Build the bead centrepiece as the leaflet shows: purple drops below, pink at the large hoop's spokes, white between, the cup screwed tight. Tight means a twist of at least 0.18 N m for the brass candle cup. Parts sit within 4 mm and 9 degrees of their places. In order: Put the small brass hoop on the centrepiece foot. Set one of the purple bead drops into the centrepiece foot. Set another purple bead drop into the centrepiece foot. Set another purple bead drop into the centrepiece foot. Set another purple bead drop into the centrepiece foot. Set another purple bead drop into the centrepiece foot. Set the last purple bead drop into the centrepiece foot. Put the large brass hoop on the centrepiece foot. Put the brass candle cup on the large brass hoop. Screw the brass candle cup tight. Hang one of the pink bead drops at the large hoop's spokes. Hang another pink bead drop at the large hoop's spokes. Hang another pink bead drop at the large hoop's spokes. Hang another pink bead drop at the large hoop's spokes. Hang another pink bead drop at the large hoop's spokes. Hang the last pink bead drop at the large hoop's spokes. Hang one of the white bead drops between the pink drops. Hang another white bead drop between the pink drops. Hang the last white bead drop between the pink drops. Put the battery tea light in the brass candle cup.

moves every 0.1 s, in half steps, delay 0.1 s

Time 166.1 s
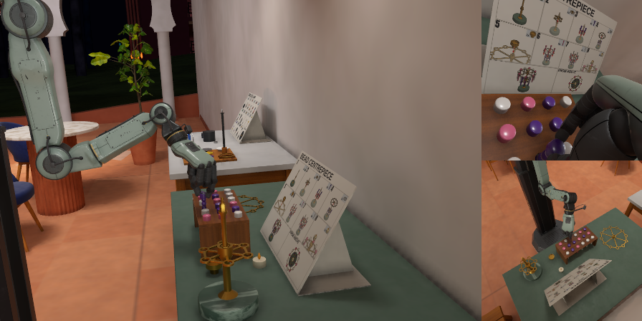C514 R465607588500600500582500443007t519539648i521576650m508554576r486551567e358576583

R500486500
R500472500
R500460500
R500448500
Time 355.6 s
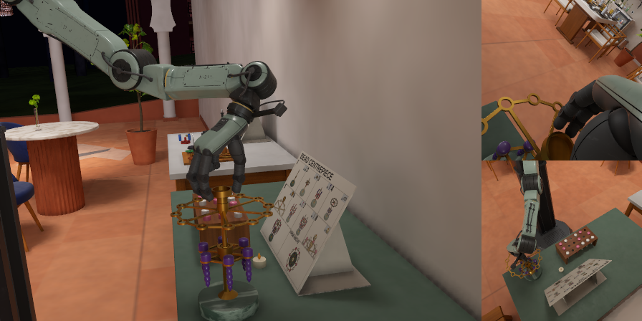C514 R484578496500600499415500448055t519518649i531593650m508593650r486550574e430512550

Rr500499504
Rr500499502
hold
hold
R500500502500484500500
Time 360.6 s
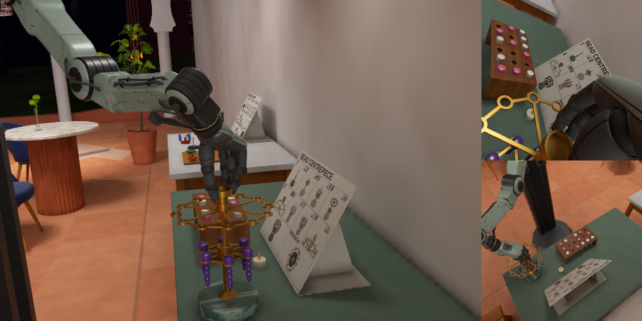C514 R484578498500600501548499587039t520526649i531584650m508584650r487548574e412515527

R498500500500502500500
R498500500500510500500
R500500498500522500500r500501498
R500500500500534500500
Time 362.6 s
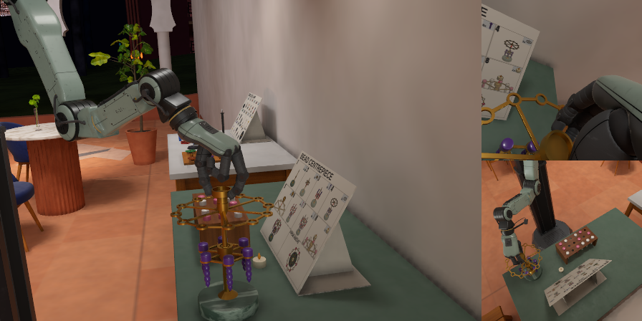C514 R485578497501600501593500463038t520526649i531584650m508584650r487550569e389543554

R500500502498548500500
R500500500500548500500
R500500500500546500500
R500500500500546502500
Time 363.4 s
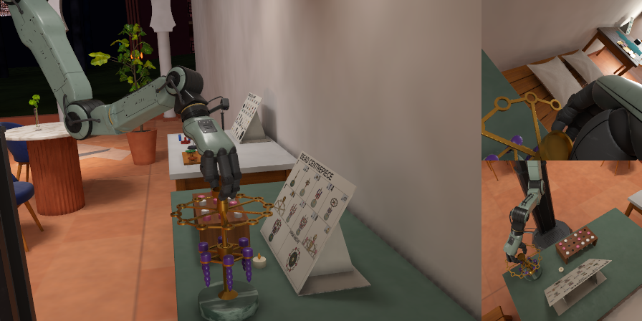C514 R485578497501600500544499410038t519526649i531584650m508584650r487550569e393544561

R502500502500546502500
R502500500500546500500
R500500500500546500500
R500500500500546502500
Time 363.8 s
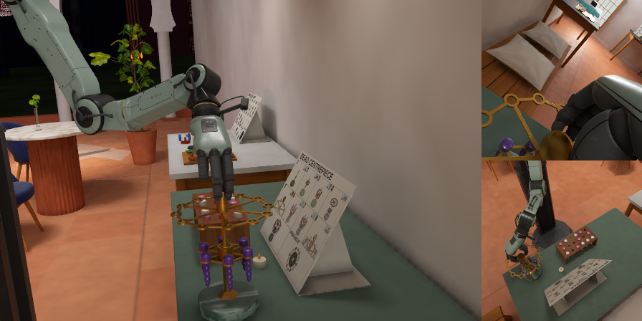C514 R485578496501600500509500400038t519526649i531584650m508583650r487550569e400540561

R502500500500546502500
R502502500500546500500
R502502500500548500500t503508499i499497500r500501500
R502502500500548502500
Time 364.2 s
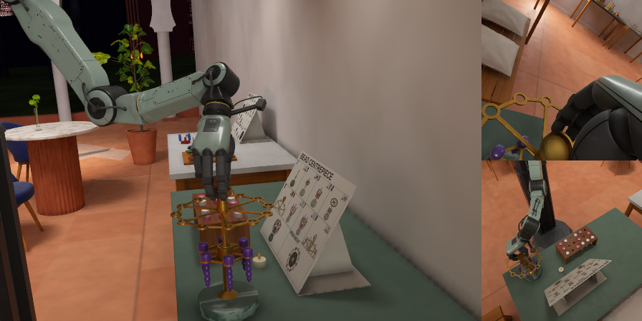C514 R484578496501600499473500404038t519526649i531583650m508583650r487550569e409534560

R502502500500546502500
R502502500502546500500
R502502498502546500500
R502502498502546500500
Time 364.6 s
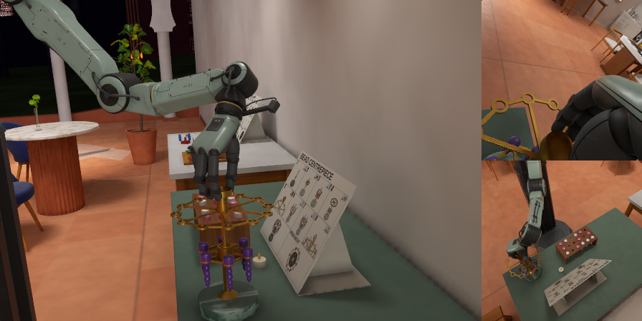C514 R484578496501600499440499420038t519526649i531584650m508583650r486551569e419526556

R502500498500544500500
R502500498502536502500
R500500498502526502500
hold
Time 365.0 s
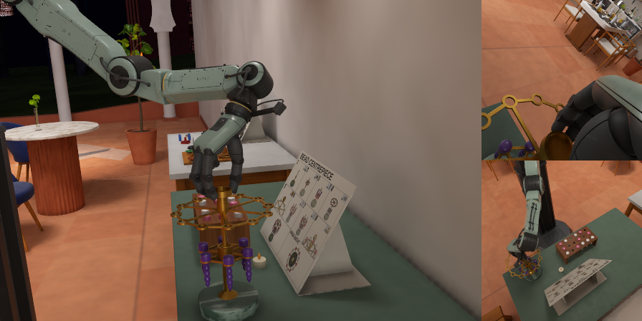C514 R484578496500600499417499444038t519526649i531584650m508583650r486551569e428514551

hold
R500500498502500498500
hold
hold
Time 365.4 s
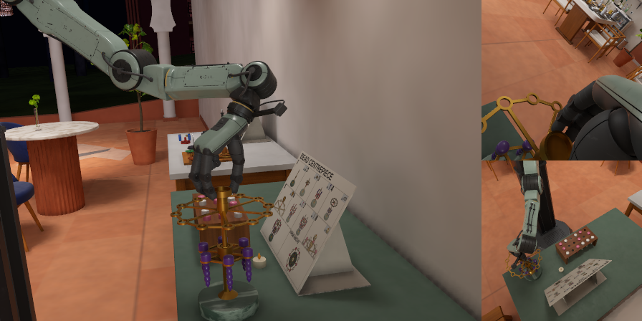C514 R484578496500600499414500448038t520526649i531584650m508583650r486551569e429512550

Rt502505499m500498499
Rt500502500i500499500m500499500
Rt500499500i500501500m500501500
hold
Rt501499500i500501500m500501500
Ri500502500m500501500
Rt501497500i500504500m500504500
Rt500493500i500508500m500508500r500499503
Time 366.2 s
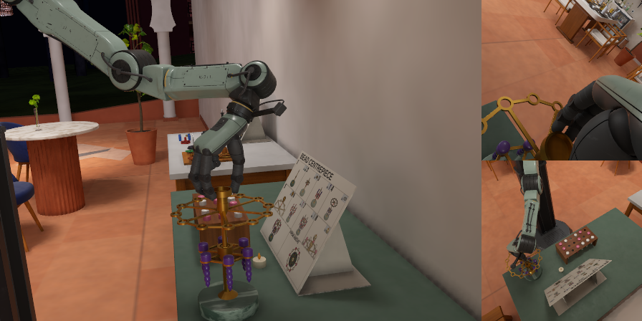C514 R484578496500600500414500448042t520523649i531585650m508585651r486551569e429512550

Ri500507500m500508500r500499506
Rt500498499m500505499r500499506
Rr500499506
Rr500499504
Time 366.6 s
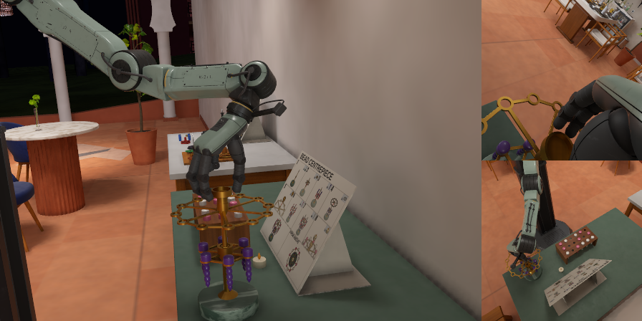C514 R484578496500600500414500448056t520518649i531593650m508593650r487550575e429512550

Rr500499503
Rm500499500
R500500500
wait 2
R500500500500484500500
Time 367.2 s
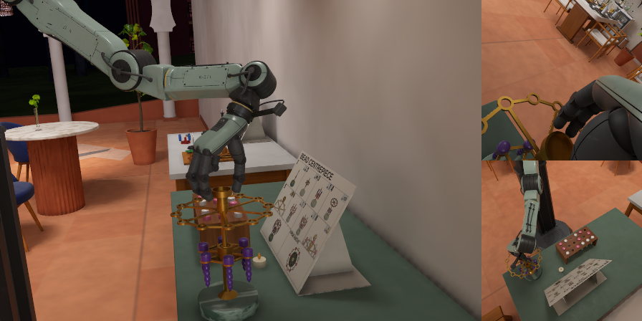C514 R484578496500600500414500448055t520519648i531593650m508593650r487549579e429512550

R500500500500468500500
R500500502500454500500
R498500502498444500500
R498502502498436500500
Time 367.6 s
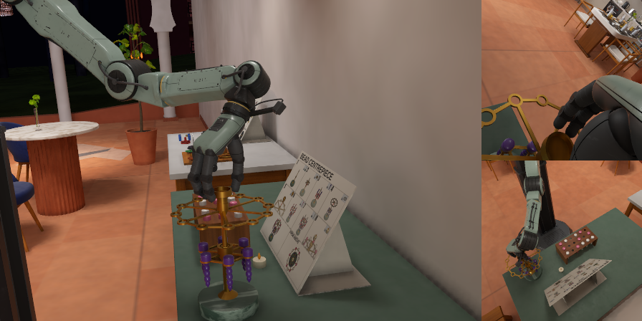C514 R484578496500600500428500431055t520519648i531593650m508593650r487549579e424520553

R500502502500430500500
R502500500500428498500
R500500500500428498500
R498500500500428500500
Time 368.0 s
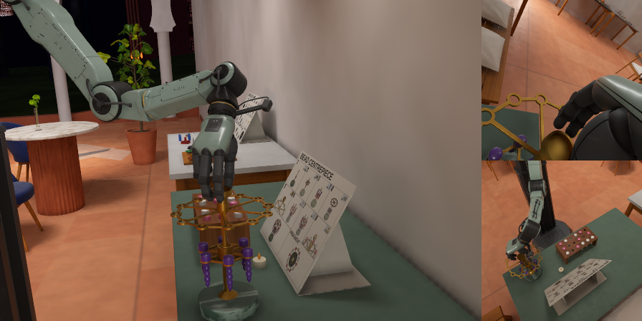C514 R485578496500600500472500404055t520519648i531593650m508593650r487549579e410534559

R500500500500428498500
R500502500500428498500
R500502500500430498500
R500500500500432498500
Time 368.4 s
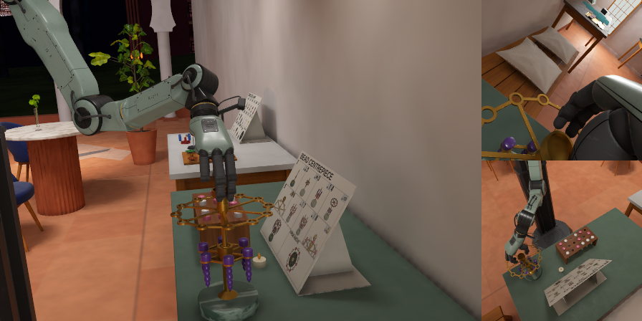C514 R485578496500600500528500404055t520519648i531593650m508593650r487549579e397542561

R500500500502434498500
R500502500502436498500
R500500500502436498500
R500500500502434500500
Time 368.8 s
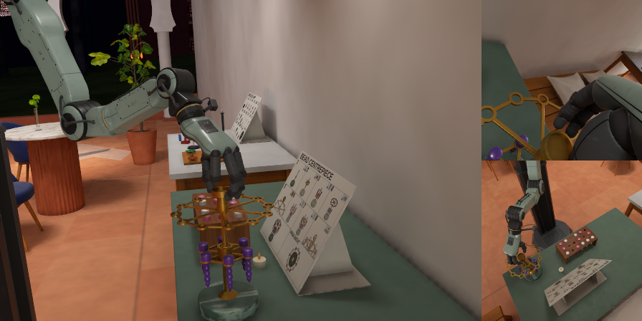C514 R485578497500600499572500431055t520519648i531593650m508593650r487549579e390544559

R500500498502434500500
R500500498502434500500
R500500498502434500500
R500500500504432499500
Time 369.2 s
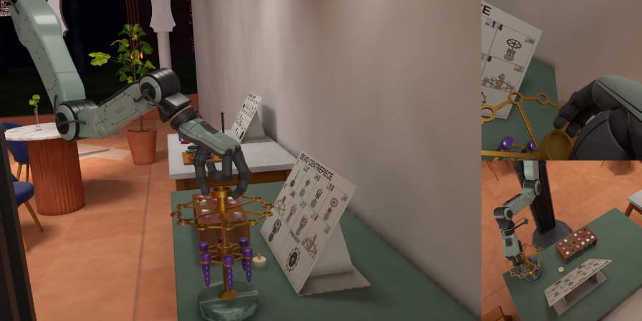C514 R485578497500600499597500475055t520519648i531593650m508593650r487549579e390543553

R502500500504430499500
R502498498502428500500
R500498498502428500500
R500500500502428500500
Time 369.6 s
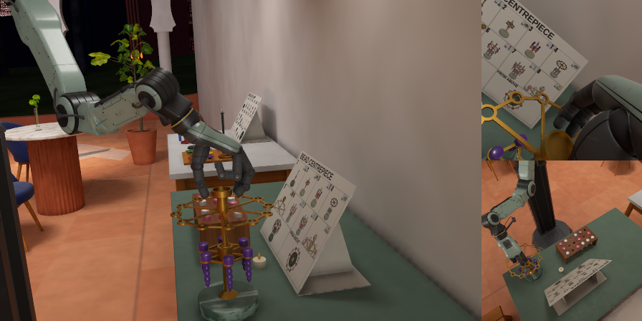C514 R484578497500600499596500529055t520519648i531593650m508593650r487549579e395536542

R500500500502430502500
R500498500502432502500
R500496500502442502500
R500498500502456502500
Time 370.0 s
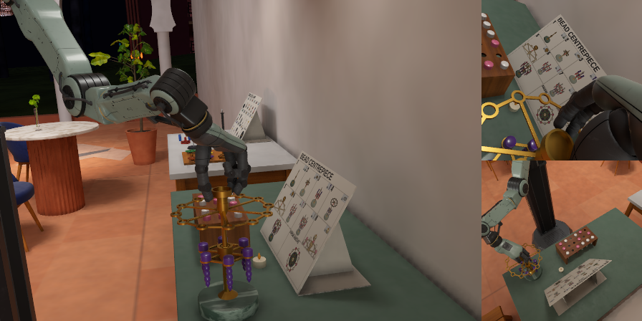C514 R484578497500600500567500574055t520519648i531593650m508593650r487549579e406523531

R500498502502472500500
R498498502500488500500
hold
hold
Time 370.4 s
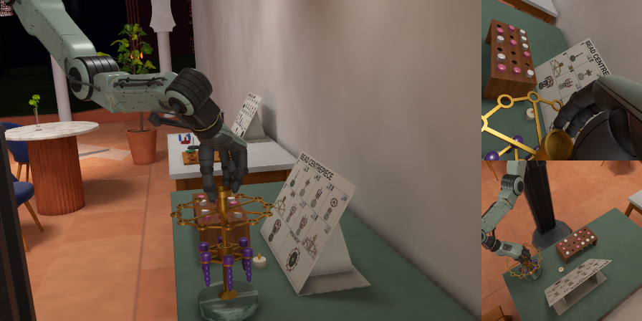C514 R484578497500600501548499588055t520519648i531593650m508593650r487549579e412515527

hold
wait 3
R500500500
hold
hold
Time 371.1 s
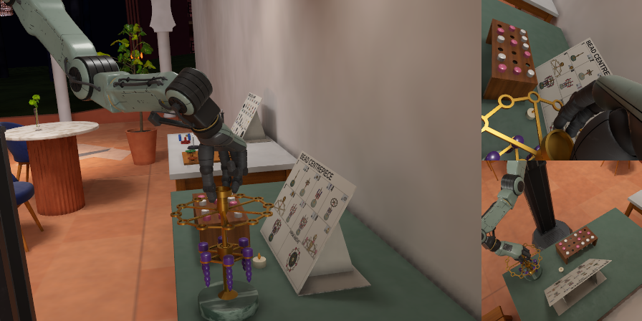C514 R484578498500600500548500588055t520519648i531593650m508593650r487549579e412515527

Rt500502500i500497499m501498500
R500500502t500505500i500493499m501495500
Rt500509501i500491500m500492501
Rt500511500i500490500m500490500
R500500500t500510500i500489500m500489500
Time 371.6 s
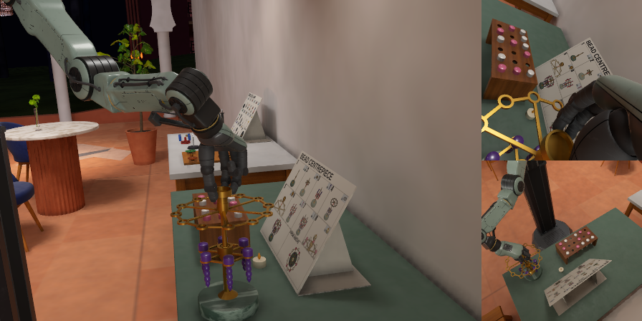C514 R484578498500600500548500588042t520525649i531586650m508586650r487549579e412515527

Rt500500499i499499499m500499499
Rt500504499i499498499m500499499r500500498
Rt500507498m500499498r500500496
Ri499496500m500497499
Rr500500497
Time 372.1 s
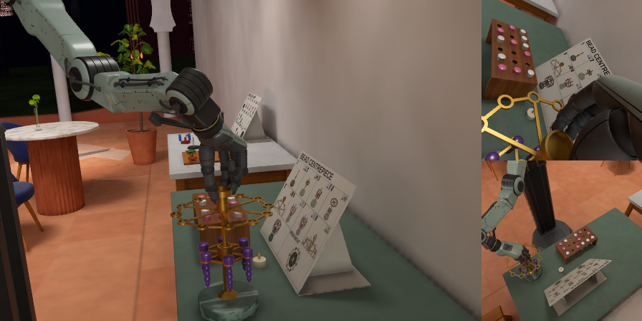C514 R484578498500600500548500588040t520526648i531585650m508585650r487549577e412515527

Ri499495499m500496499r500500497
Rr500500497
Ri500496499r500501497
R500500500500502500500
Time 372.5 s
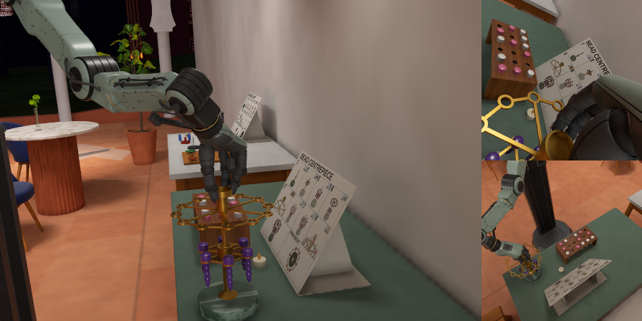C514 R484578498500600500548500588039t520526648i531584650m508585650r487549573e412515527

R500500500500512500500r500501498
R500500500500522500500
R500500500500534500500r500501498
R500500500500544500500
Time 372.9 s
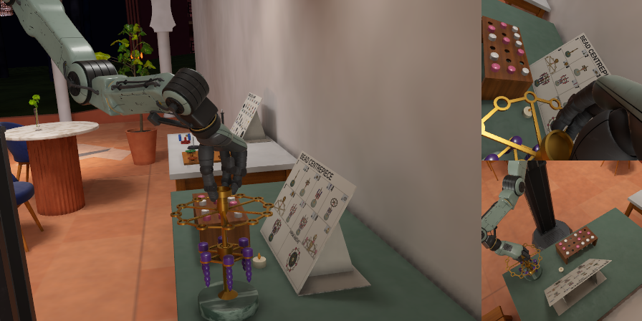C514 R484578498500600501556500583039t519526648i531584650m509584650r487550570e409518528

R500500500500546500500
R500500500500546500500
R500500500500548498500
R500500500500548498500
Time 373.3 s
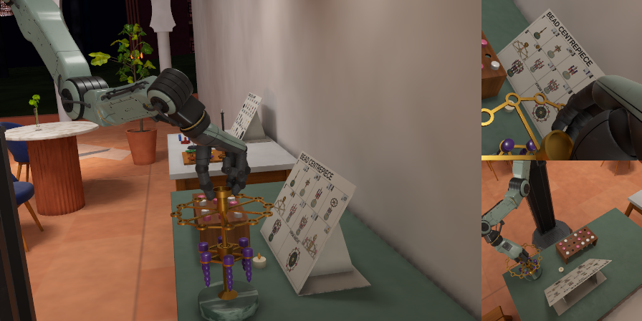C514 R484578498499600501581500559039t519526648i531584650m509584650r487551569e402528535

R500500500500546500500
R500500500498546500500
R500500500498546500500t502506499
R500500500500546500500
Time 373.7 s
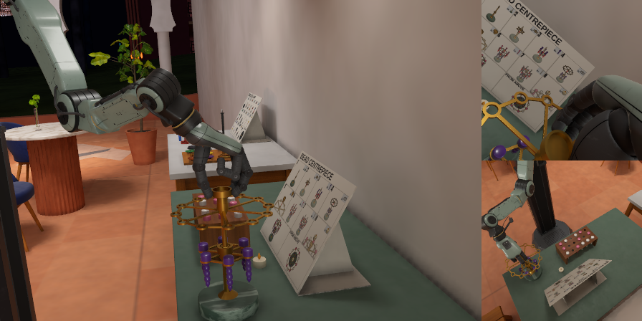C514 R485578498500600501597500526039t519526648i531584650m509584650r487551569e395536542

R500500500500546500500
R500500500498548500500
R500500500498548500500
R500500502500546500500
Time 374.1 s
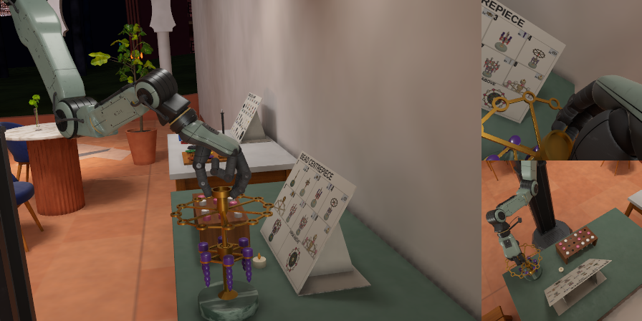C514 R485578497500600501599500489039t520526648i531584650m509584650r487551569e391541550

R500500500500546500500
R500500500498546500500
R500500502498546500500
R500500500500548500500
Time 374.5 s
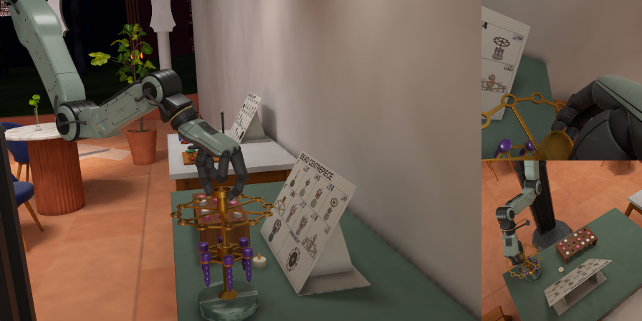C514 R485578497500600501589500455039t519526648i531584650m509584650r487551569e389544556

R500502500500548500500
R500502502498546500500
R500500502498546500500
R500500502500548502500t503507499
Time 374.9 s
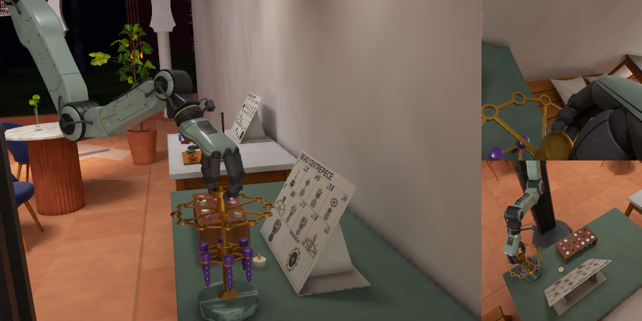C514 R485578497501600500567499426039t519525648i531584650m509584650r487551569e390545560

R500500502500548502500
R500500500500546502500
R500502500500546500500
R500502502500548500500
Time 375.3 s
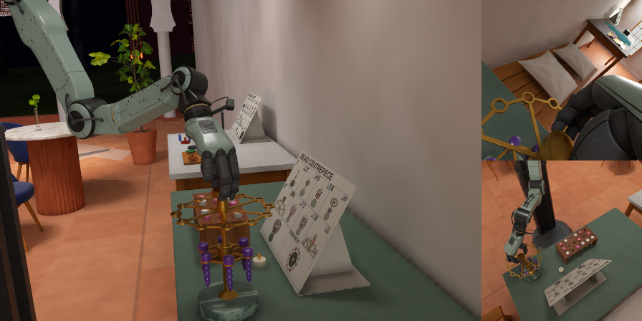C514 R485578496501600500536500407039t519526648i531584650m509584650r487551569e395543561

R502500502500548502500
R502502502500548502500
R502500500500548502500
R500500500500548502500
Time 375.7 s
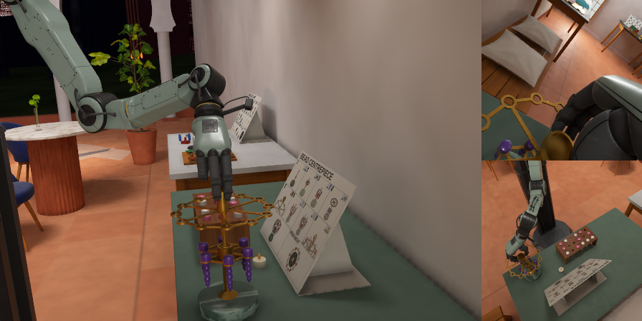C514 R485578496501600500500500400039t519526648i531583650m509585650r487551569e402539561

R498500500500548502500
R498500500500546500500
R500500500500546500500
R502500502500548502500
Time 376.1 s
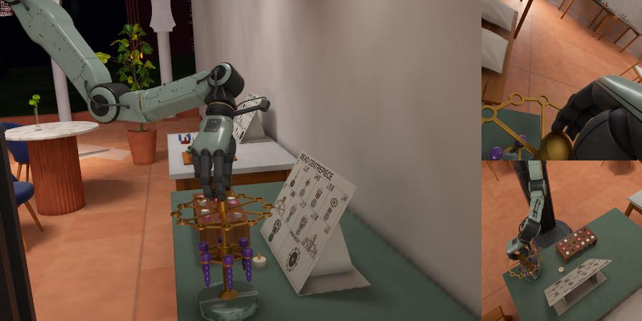C514 R484578496501600499464499407039t518526648i531584650m509584650r487551569e412533559

R502500500502548502500
R502500500502548500500
R502500500500548500500t503504500m499497499r500500501
R500502500500544500500t503505500
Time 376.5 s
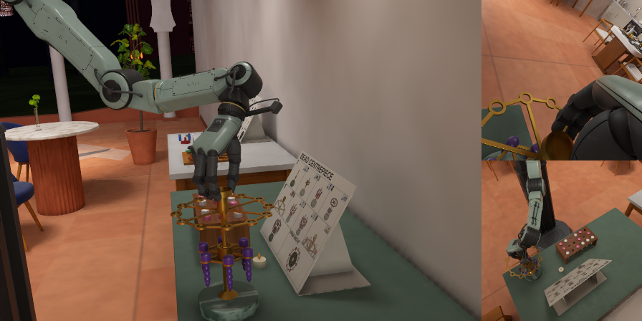C514 R484578496501600499433500426039t519526648i531584650m509585650r487551569e422523555

R500500500502536500500
R500500500502526502500t503507499
Rm500496499
R498498502500504500500r500500499
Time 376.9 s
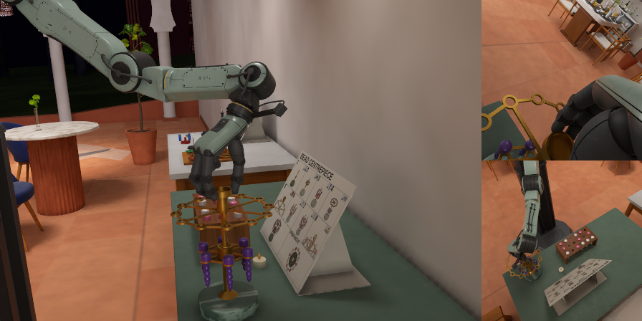C514 R484578496500600499415499447039t520526649i531583650m508585650r487551570e429512550

hold
hold
R500500500t501504500i499498500m500497500
Rt500501500i500499500m500499500
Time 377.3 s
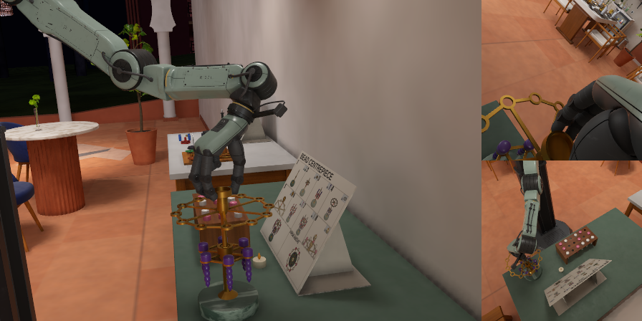C514 R484578496500600499414499448039t521526648i531583650m508585650r487551569e430512550

Rt500499500i500501500m500501500
hold
Rt500499500i500501500m500501500
Ri500501500m500501500
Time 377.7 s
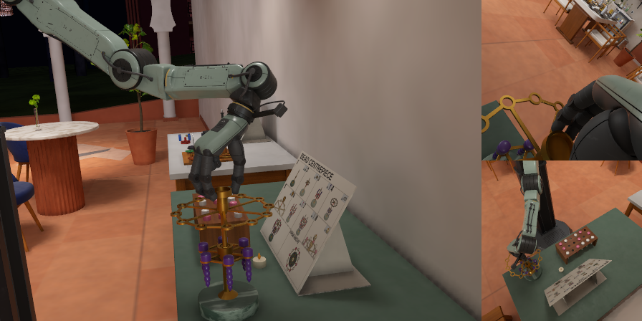C514 R484578496500600499414499448042t520524649i531585650m508586650r487551569e430511550

Rt500497500i500504500m500504500
Rt500494500i500508500m500507500r500499504
Rr500499506
Rt500498500i499504500r500498507
Rr500499506
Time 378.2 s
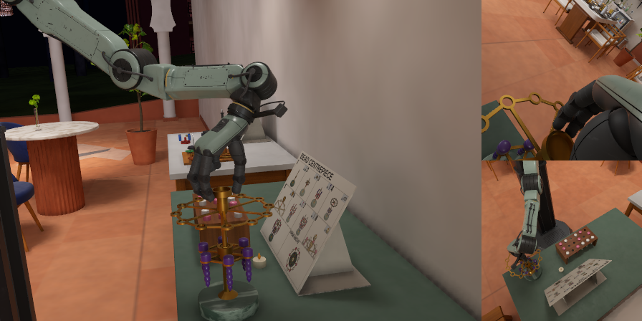C514 R484578496500600499414499448054t520519649i532592650m508593650r487550573e430511550

hold
Rt499500500r500500502
Rr500500501
Rr500500501
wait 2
R500500500500484500500
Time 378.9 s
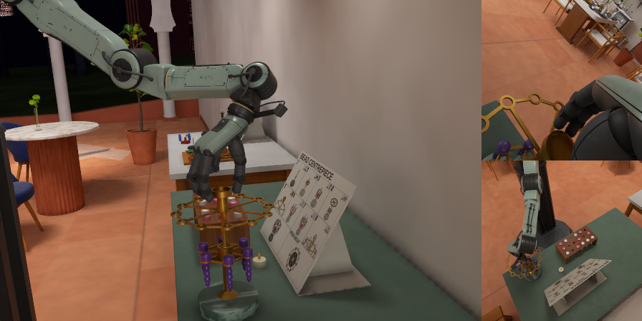C514 R484578496500600499414499448055t519519649i531593650m508593650r487549579e430511550

R500500500500466500500
R498502502500454500500
R498500502500444500500
R498500502500436500500
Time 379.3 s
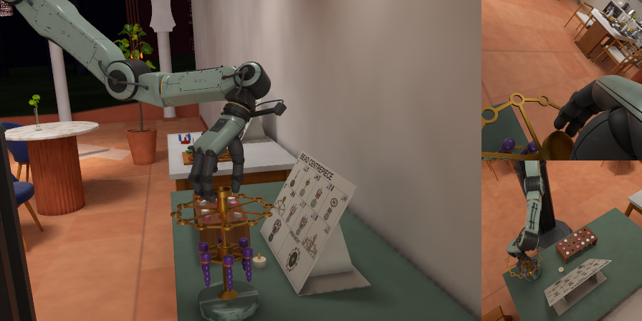C514 R484578496500600500428500431055t519519649i530593650m508593650r487549580e424520554

R500500500500432498500
R500502500500428498500
R500502500500428500500
R498500500498428500500
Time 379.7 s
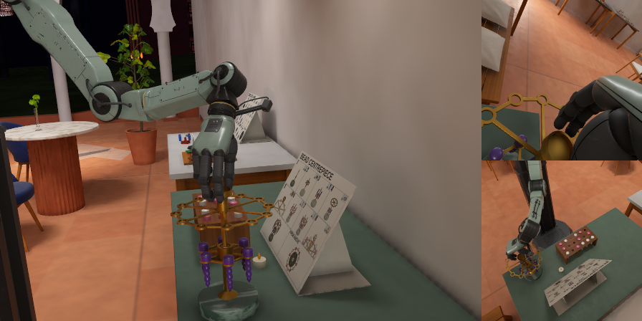C514 R485578496500600500473500404055t519519649i530593650m508593650r487549580e410534559

R498500500500428498500
R498502502500428498500
R500500500500430498500
R500500500502432498500
